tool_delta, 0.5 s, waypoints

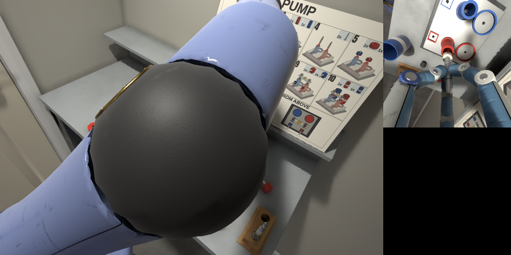R 117 377 383, 0 100 -1, 68 0 73, 6, tips 0 -9 146, 10 6 146, -11 6 146. Base. Camera 589, 6 73 68, 100 -8 0

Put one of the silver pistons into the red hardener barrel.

R501500508499501500494t500512494i483492489m517492489 B500500500
